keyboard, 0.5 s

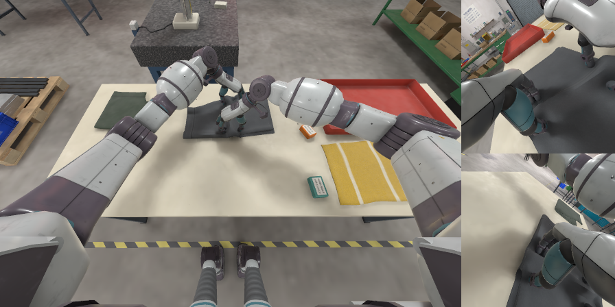R 3 609 459, -1 100 1, -100 -1 -2, 52, tips 21 19 153, 29 92 155, 5 90 154. L 7 609 639, 1 100 1, -100 1 0, 51, tips 21 -19 153, 30 -90 155, 6 -91 154. Base. Head 0 62. Camera 632, 0 88 47, 100 0 0

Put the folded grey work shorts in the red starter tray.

R> a1 x15 thumb 0 4 0 index 0 -6 0 middle 0 -7 0 L> w1 x24 thumb 0 -3 0 index 0 4 -1 middle 0 6 0
